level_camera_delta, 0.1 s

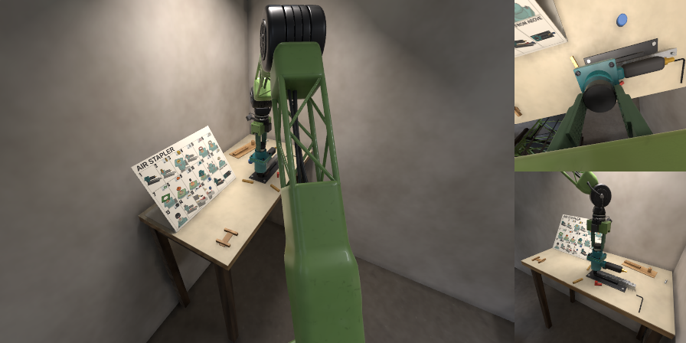R 19 524 955, 0 100 2, 49 -2 87, 46. Base. Head -23 35. Camera 707, 0 57 82, 100 0 0

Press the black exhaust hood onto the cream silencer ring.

R500508500500500500490 B500500500
